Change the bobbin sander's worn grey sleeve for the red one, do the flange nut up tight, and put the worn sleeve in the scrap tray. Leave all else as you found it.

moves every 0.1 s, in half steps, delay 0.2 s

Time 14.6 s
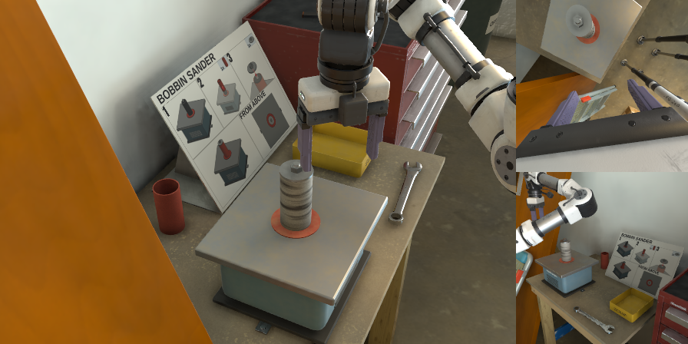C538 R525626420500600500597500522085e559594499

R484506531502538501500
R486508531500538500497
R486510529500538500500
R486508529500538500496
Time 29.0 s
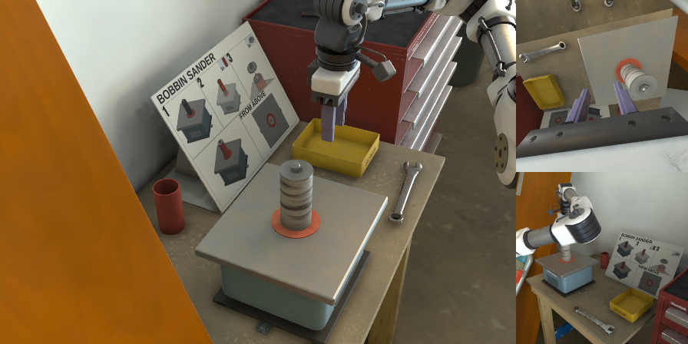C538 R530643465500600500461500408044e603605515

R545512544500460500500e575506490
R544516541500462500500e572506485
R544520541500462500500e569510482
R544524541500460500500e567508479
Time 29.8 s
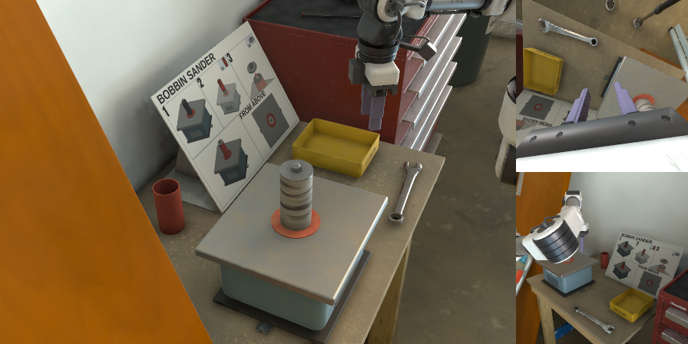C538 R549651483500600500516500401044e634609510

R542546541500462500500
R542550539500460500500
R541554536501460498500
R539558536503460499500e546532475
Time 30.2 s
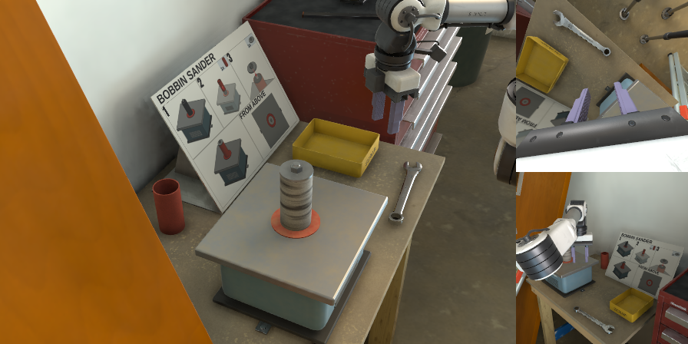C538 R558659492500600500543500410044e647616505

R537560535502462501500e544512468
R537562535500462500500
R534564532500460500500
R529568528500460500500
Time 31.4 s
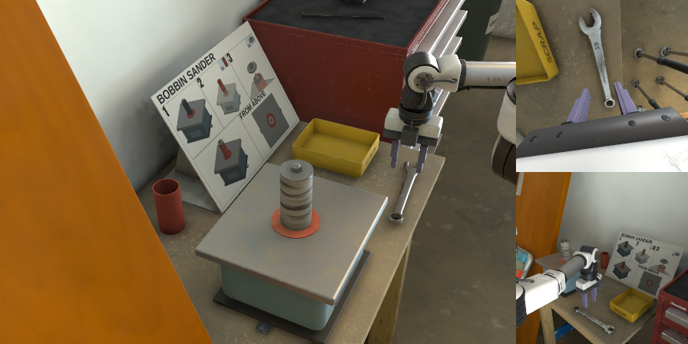C538 R576698508500600500593500463044e665639493

R501510496
R502520494
R502530494
R501538496
R501544496
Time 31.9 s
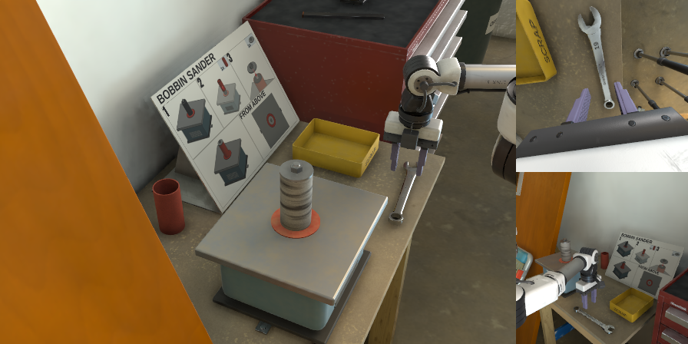C538 R576701508500600499593500463044e665640492

R501546496
R501544498
R498542499
R500534500
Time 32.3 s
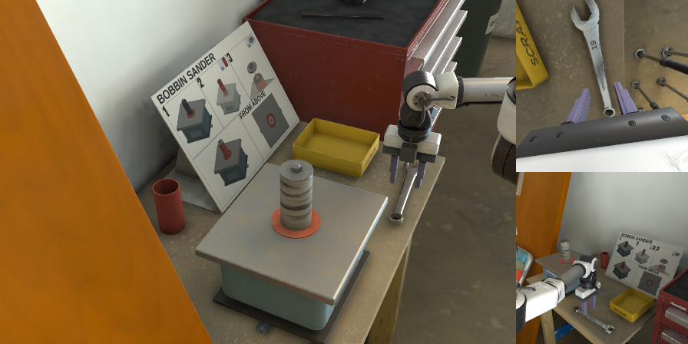C538 R576709507500600499593500463044e665644492

R501526498
R500514500
hold
R500500500
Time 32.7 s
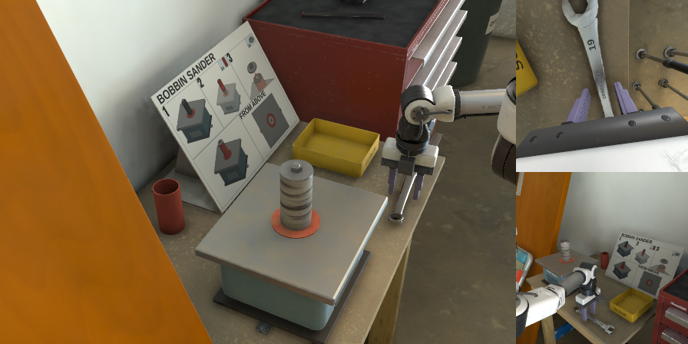C538 R576717507500600500593500463044e665647492

hold
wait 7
R500502500500502500500e501508498
R500506500
R500504500500502500500
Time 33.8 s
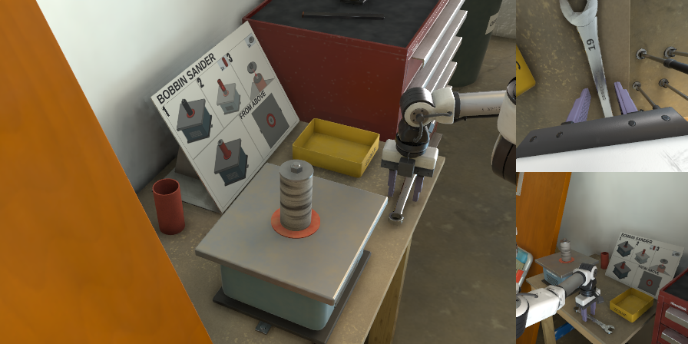C538 R576717507500600500593500463044e665647492

hold
R500500500
hold
R500500500500500500460
R500500500500500500460
R500500500500500500460
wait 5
R500500500500500500460
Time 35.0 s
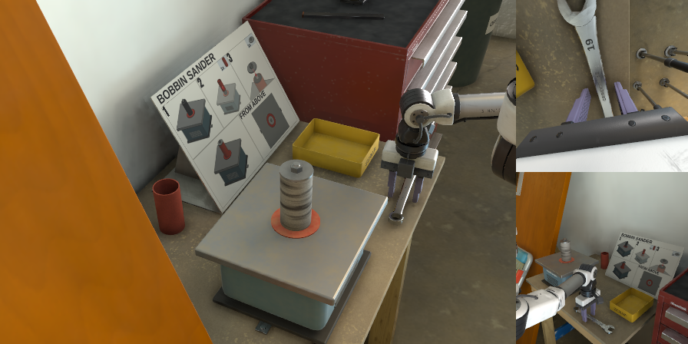C538 R576718507500600500593500462044e665648491

hold
hold
hold
hold
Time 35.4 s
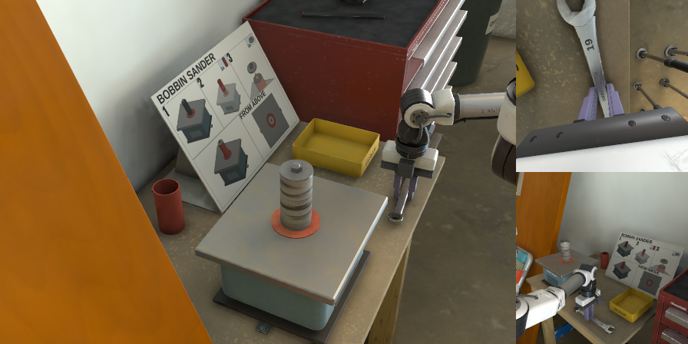C538 R576718507500600500593500462019e665648491

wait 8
R500480500
R501458498
R498430499
R496410501500502500500e500462506
R494400500501504498500
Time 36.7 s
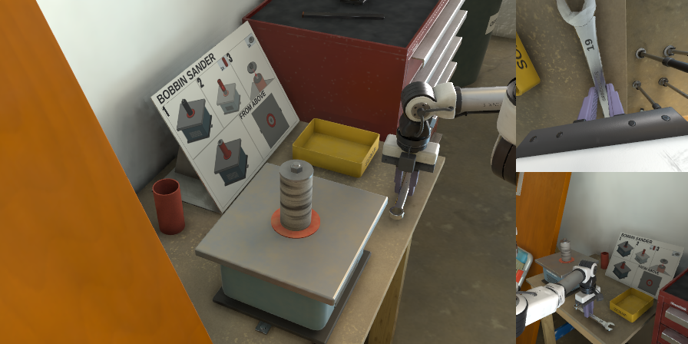C538 R576712507500600500593500462019e665646491

R494400500500504500500
R491404501500506500500
R487406500500506500500
R481408494500508500500
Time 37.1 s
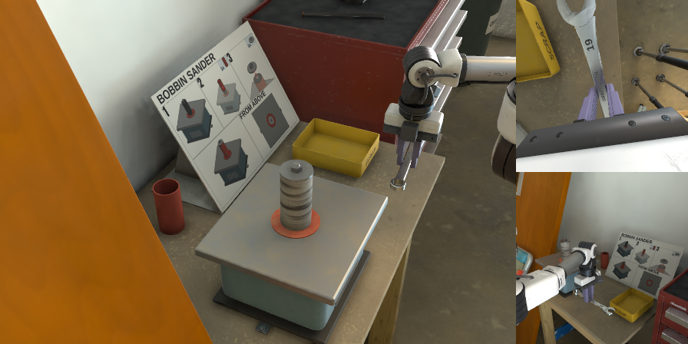C538 R575692507500600500591500460019e665637493

R475408488500510500500
R464412480500510500500
R453418477500512500500
R446426472500512500500
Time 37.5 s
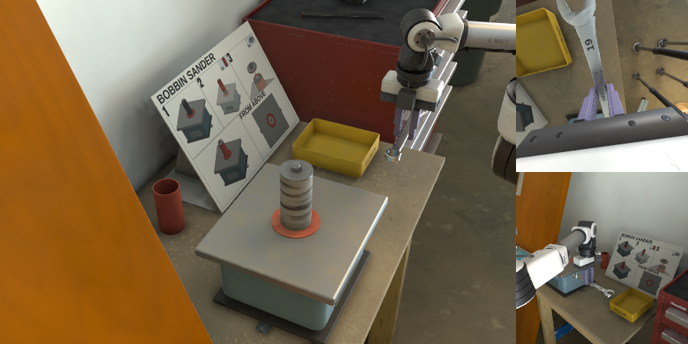C538 R571672505500600500589500454019e661626496

R443430469500512500500
R438436465500514500500
R431440461500514500500
R427446458500514500500
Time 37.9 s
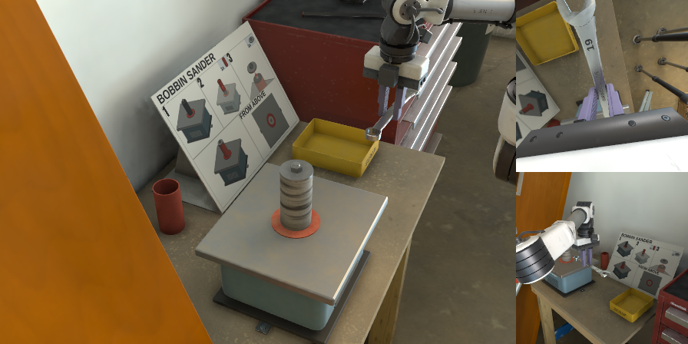C538 R559657499500600500584500446019e650615503

R428450456500516500500
R426458455500516500500
R423466452500518500500
R420476447500518500500e405474516
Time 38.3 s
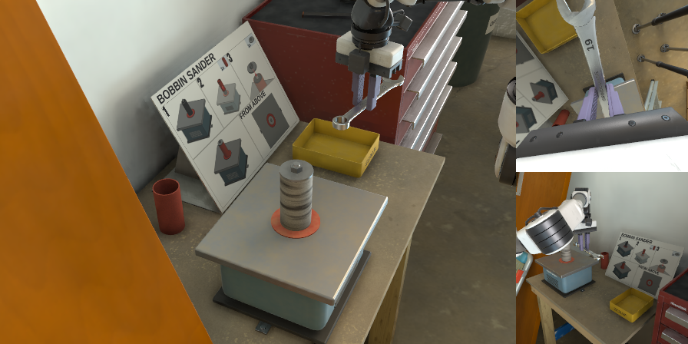C538 R544646490500600500577500437019e634602507

R421480444502520501500e400490517
R422482442499520502500
R420482441499520502500e395496506
R420484441500520500500
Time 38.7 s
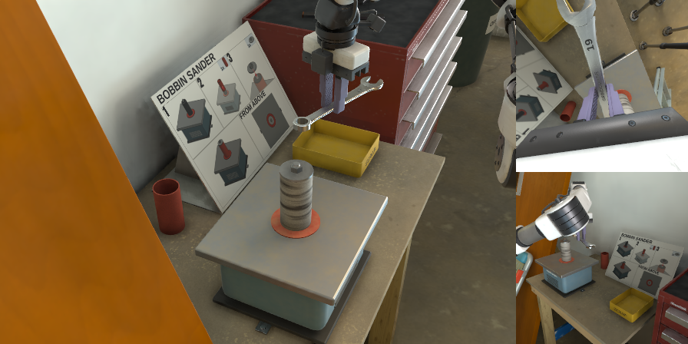C538 R528641479500600500568500427019e614596510

R422490442500520500500e392502495
R425490440502520501500e396506490
R425492440499518502500
R423492440499518502500e401500475
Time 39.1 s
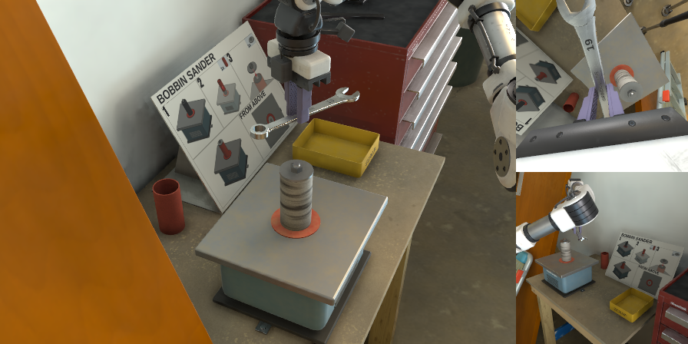C538 R512638467501600500556500417019e592594510

R423494438500518500500e400508470
R424496436500518500500
R424498434502516501500
R429502431501516503500
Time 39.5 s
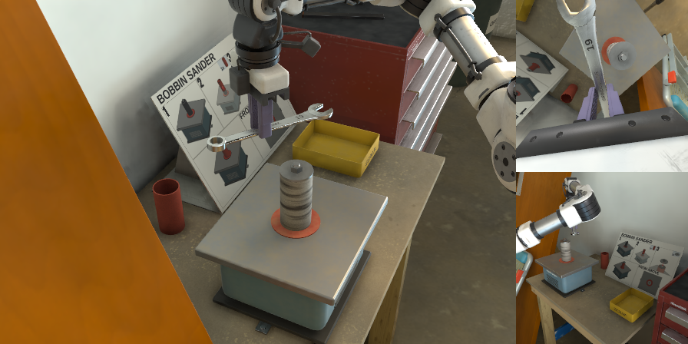C538 R496637454501600500545499411019e571595505

R434512431499514502500
R443530436499512502500
R454546446500508500500
R476552469500504500500
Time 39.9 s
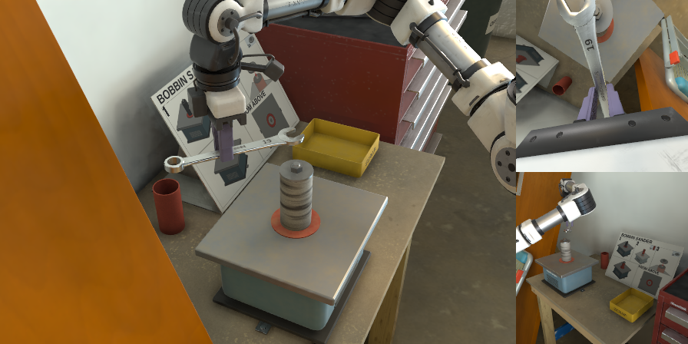C538 R481639439500600500535500406019e554593495

R492548491
R501530503
hold
hold
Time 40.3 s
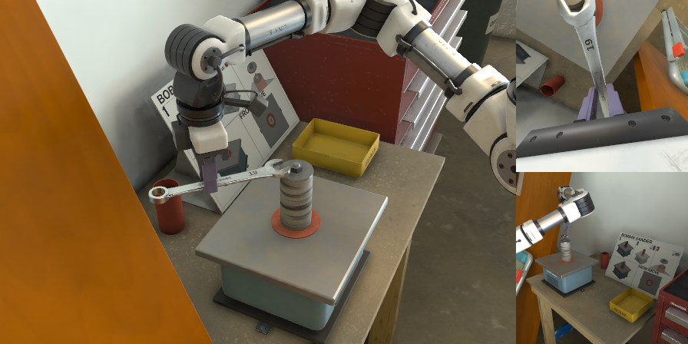C538 R477649434500600500532500405019e546597491

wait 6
R502500501
R506502500
R508504501
R510504501
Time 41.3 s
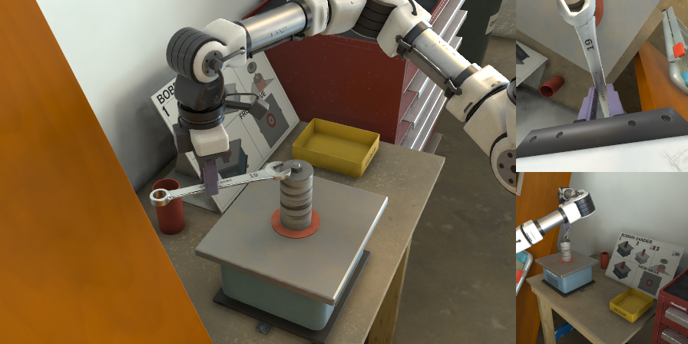C538 R477649434500600500532500405019e547597491

R508504502
R506502502
hold
R503500499
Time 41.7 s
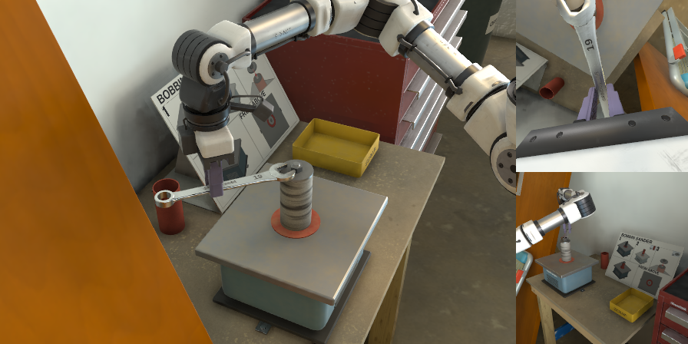C538 R479651434500600500532500405019e548598492

hold
hold
hold
hold
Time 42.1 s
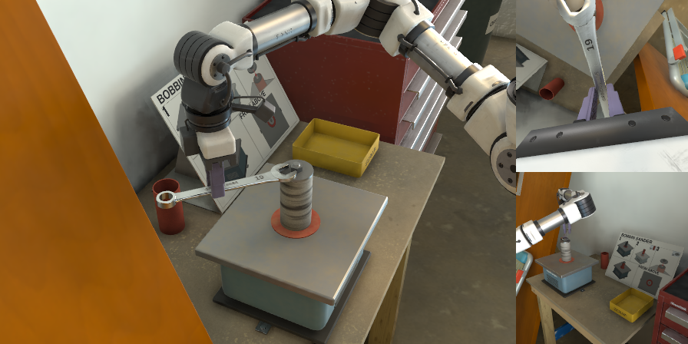C538 R479651434500600500532500405019e548598493

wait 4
R501500503
R503500503e500512506
R505500504e499520510
R505500504e497522510
R505500504e498520508
hold
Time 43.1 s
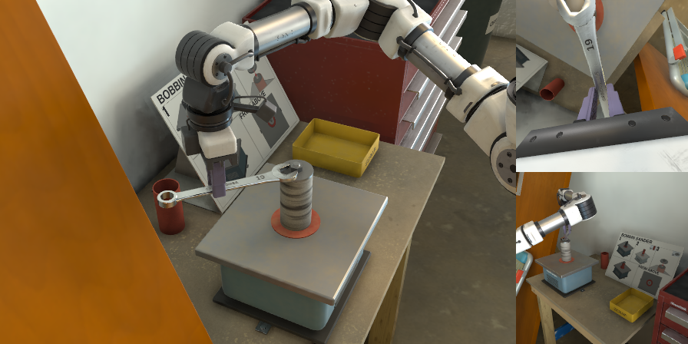C538 R479651435500600500531500405019e548600494

R502498501
hold
hold
R503498503
R505498504
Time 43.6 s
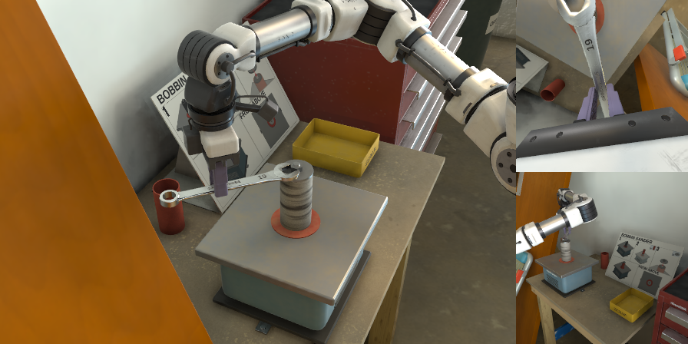C538 R480651435500600500532500405019e548602495

R509498505
R510498507
R510500507
R510500507
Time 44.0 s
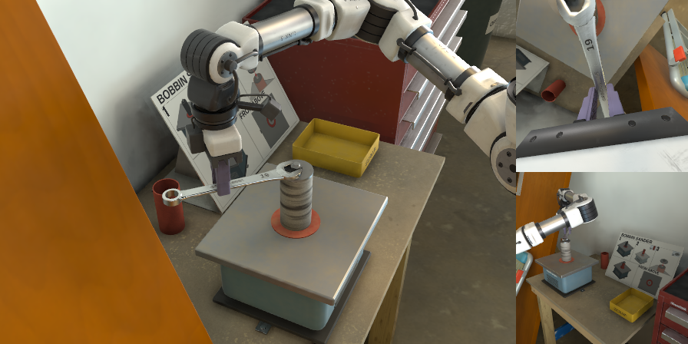C538 R482651436500600500532500405019e548602495

R511500506
R509500505
R503498503
hold
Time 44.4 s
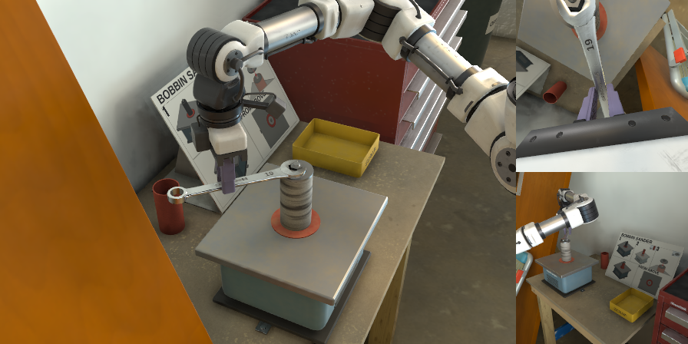C538 R483651437500600500532500405019e550602497

hold
hold
R506498495500494500500
R509498490500488500500
R512500487501484498500
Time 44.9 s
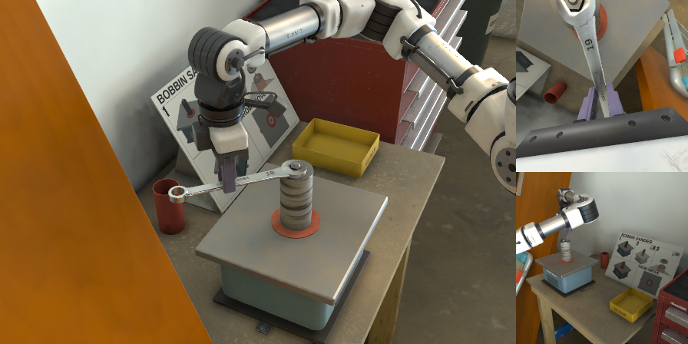C538 R484651437500600500531500405019e551602497

R513500485501482498500
R512500489501486498500
hold
hold
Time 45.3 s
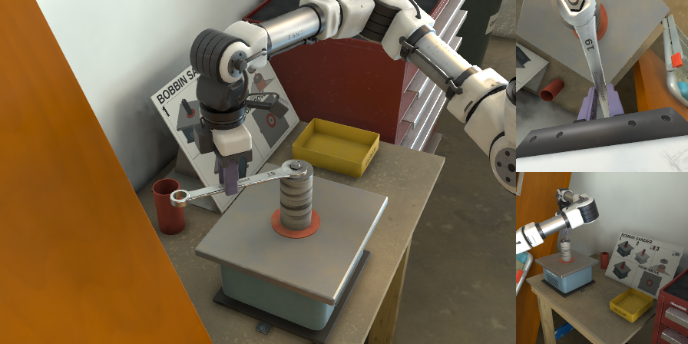C538 R484651435500600500538500407019e550602497

hold
R511500493501492498500
R512500489501490498500
hold
R510500495
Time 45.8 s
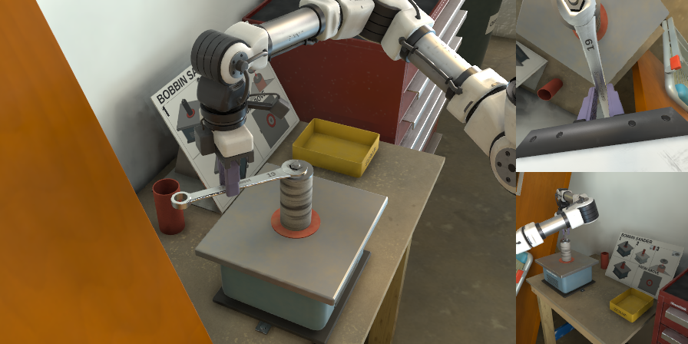C538 R485651435500600500540500408019e550602497

hold
hold
R511500493501494498500
R514500490501490498500
hold
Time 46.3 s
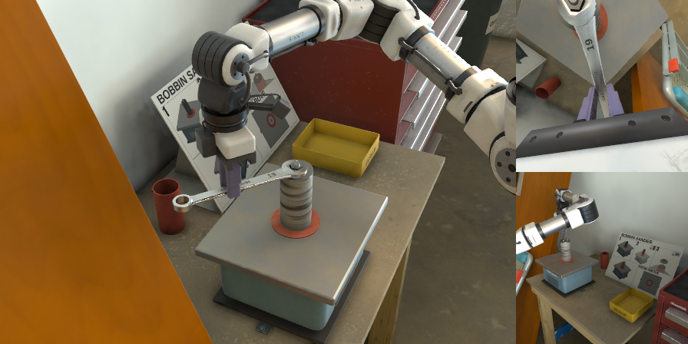C538 R485651434500600500543500410019e550602497

hold
hold
R513500494501494498500
R514500490501490498500
hold
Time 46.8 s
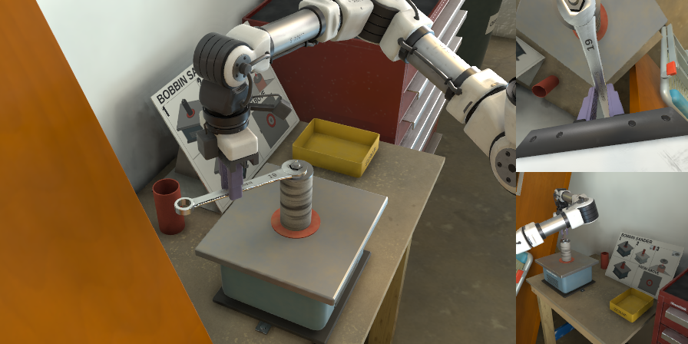C538 R486651433500600500546500411019e550603496

R509498497501496498500
hold
hold
R512500495501494498500
R513500492501490498500
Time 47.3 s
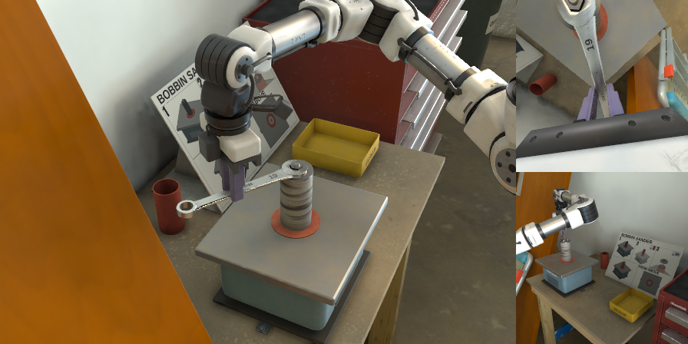C538 R486651432500600500550500413019e549603496

R513500492501490498500
hold
hold
hold
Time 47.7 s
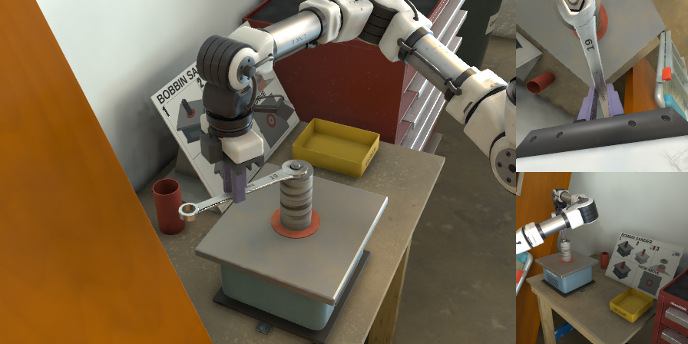C538 R487651431500600500553500415019e549603496

R511500491501490498500
R516500482501482498500
R519498479501476498500
R519498479501476498500
R521498481501476498500
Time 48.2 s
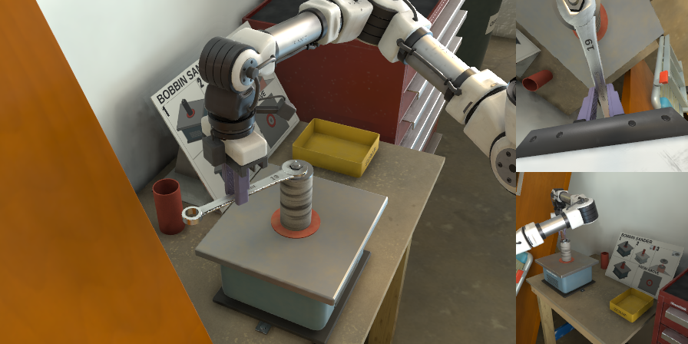C538 R488651429500600500559500419019e548603496

R520498483501478498500
R514500490501486498500
hold
hold
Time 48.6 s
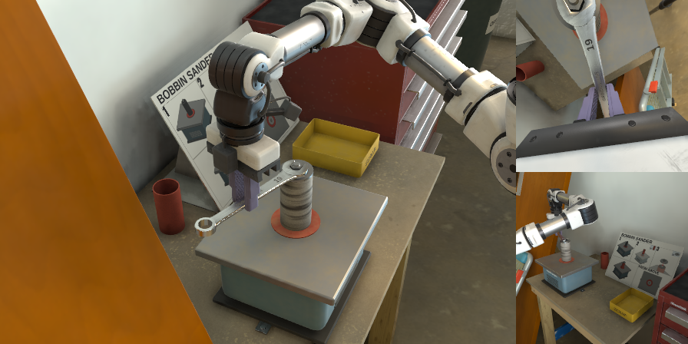C538 R491651425500600500571500430019e548604495

R502498501
R504498499500498500500
R511498493500490500500
R518500489500480500500
R523500486501476498500
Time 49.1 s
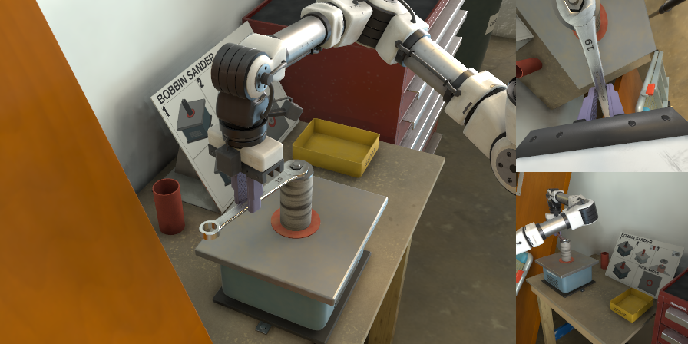C538 R492651425500600500574500432019e547604495

R525500487501474498500
R525498487501474498500
R525498489500476500500
R517498493500486500500
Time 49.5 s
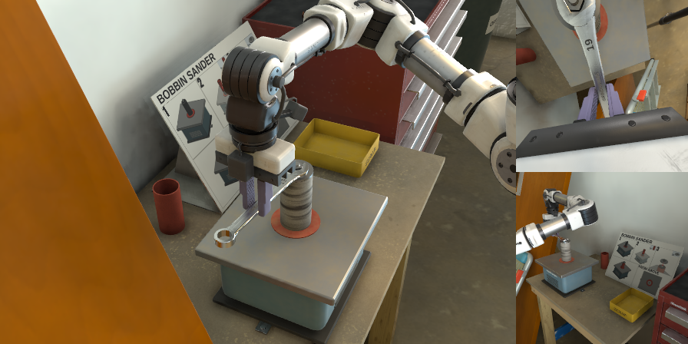C538 R496651422500600500584500445019e547605496

R507500498501494498500
hold
hold
R499498491500502500500
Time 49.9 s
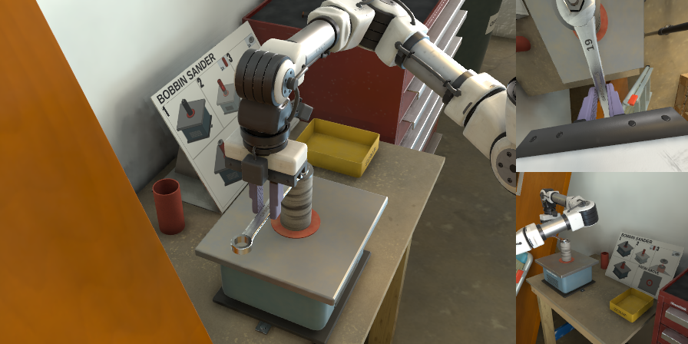C538 R499651420500600500590500456019e547606496

R497498482
R496498473
R496498473
R495498475500502500500
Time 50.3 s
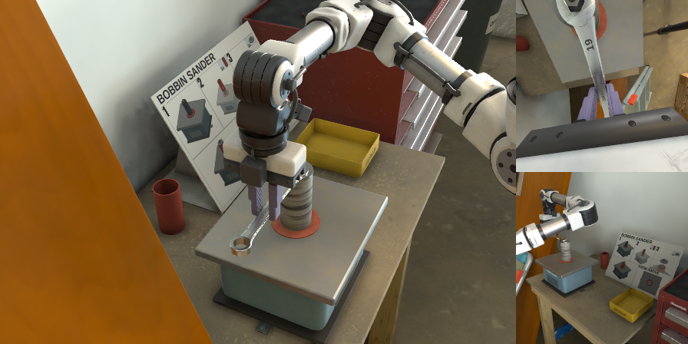C538 R499651419500600500589500455019e546606495

R494498479
R496498486
R497498495
hold
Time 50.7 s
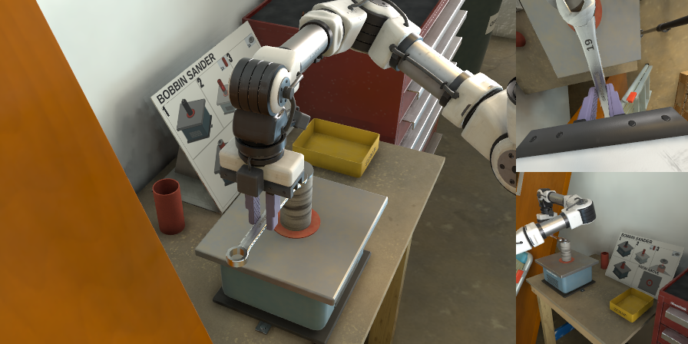C538 R498651414500600500589500454019e543605491

hold
R501478498
R506458500
R522448517
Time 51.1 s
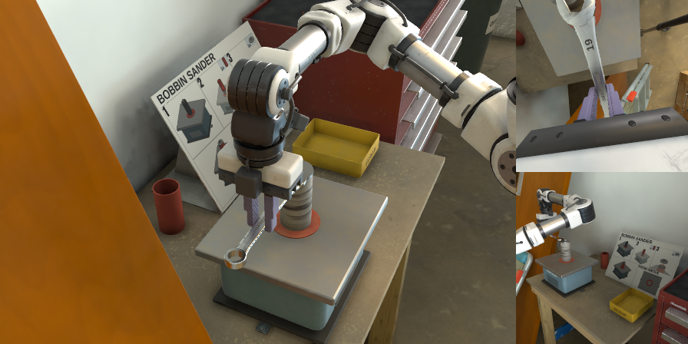C538 R498650413500600500589500454019e542604491

R537456541
R554470561e556504549
R564484571501498498500
R569494574
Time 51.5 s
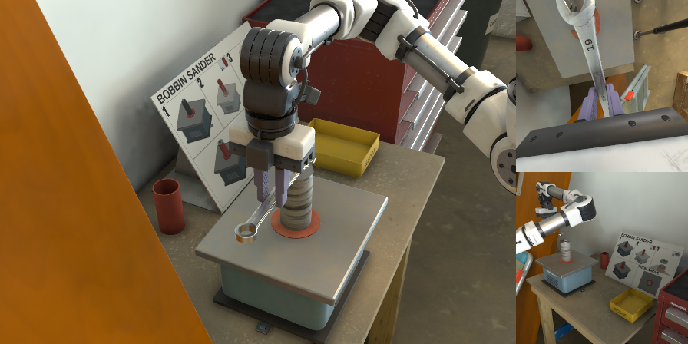C538 R503641418500600500589500454019e547601493

R572498577
R572498577500498500500e612496550
R569496579
R569498579503498499500e623496535
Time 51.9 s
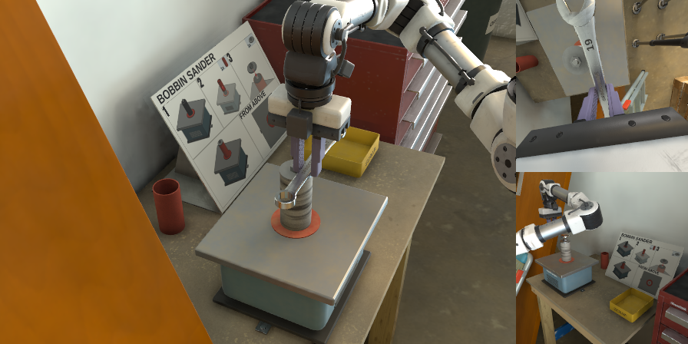C538 R517640434500600500589500455019e563605505

R569504581e628502528
R568512583501498498500e636502520
R566516582e637506510
R565522579501498498500e640502496
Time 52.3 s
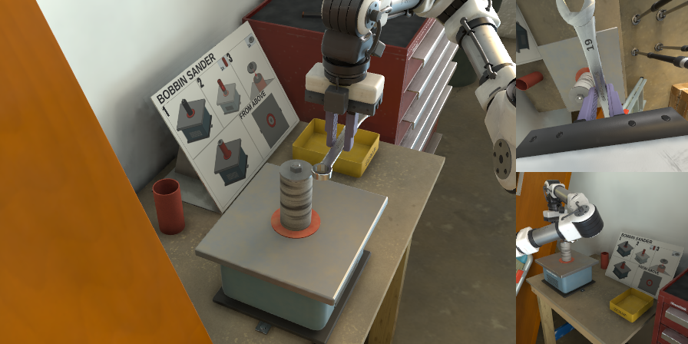C538 R532640450499600500590501457019e588604513

R564526577e629512491
R560532576501498498500e624512481
R558538575500498500500e617522476
R557544573502498501500e612516464
